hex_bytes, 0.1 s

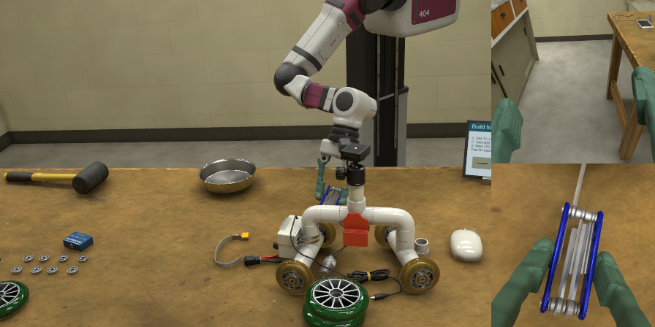R 134 615 1115, -28 88 -38, -91 -12 41, 36. L 1056 441 1562, -16 22 -96, -97 -21 11, 100. Camera 669, -4 42 91, 100 9 0

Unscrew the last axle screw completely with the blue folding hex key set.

8037ED7FB72E7FF79BFEF800800800800800800000
